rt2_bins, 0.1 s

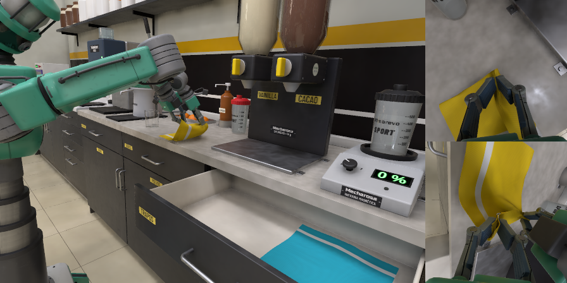R 626 -65 993, 57 5 -82, 82 6 57, 3. L 736 -66 981, 51 -16 -85, -30 -96 0, 3. Base. Camera 21 -980 1188, 63 74 -25, 77 -64 4

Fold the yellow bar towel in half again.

0 128 131 127 128 126 128 255 128 131 128 128 128 128 255 128 128 128
